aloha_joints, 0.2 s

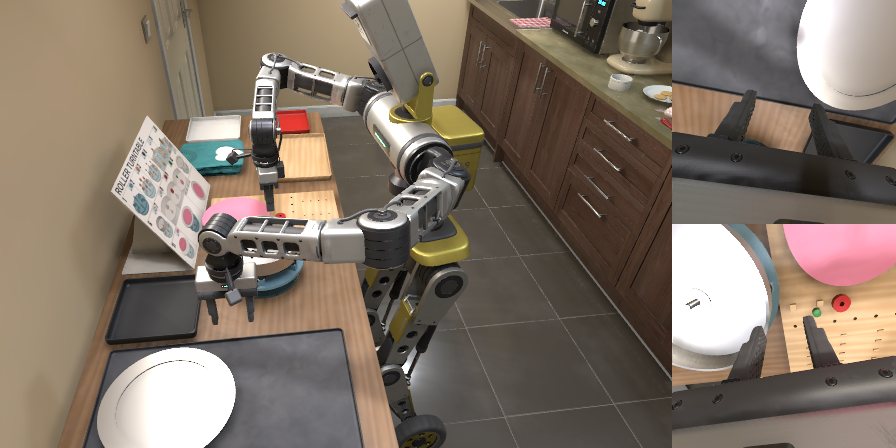R joints 103 34 -103 113 -82 81 -99, 384 -97 154, 1 0 -100, -5 -100 0, 42. L joints 106 47 -112 79 -78 82 -69, 522 302 163, 1 0 -100, 99 -15 1, 60. Torso joints 447. Base. Camera 506 1025 921, -21 -77 -60, -96 26 0
[1.852, 0.816, -1.948, 1.384, -1.356, 1.433, -1.199, 0.54, 1.803, 0.586, -1.796, 1.975, -1.434, 1.408, -1.731, 0.38, 0.447, 0.000, 0.000, 0.000]

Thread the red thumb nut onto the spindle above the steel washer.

[1.853, 0.816, -1.948, 1.384, -1.356, 1.433, -1.199, 0.54, 1.802, 0.746, -1.814, 2.096, -1.464, 1.412, -1.797, 0.35, 0.447, 0.000, 0.000, 0.000]
